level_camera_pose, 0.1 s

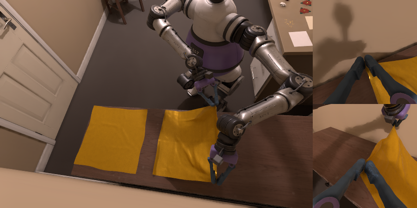R 146 701 365, 34 39 -86, -94 19 -29, 1. L 104 697 49, -25 62 -74, -95 0 32, 1. Camera 1688, -15 87 48, 99 17 0
R537675341534539414406519471001 L526674262475562426405500532001

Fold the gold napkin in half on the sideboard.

R533670341531542415405517474000 L523670262472561426407500536000
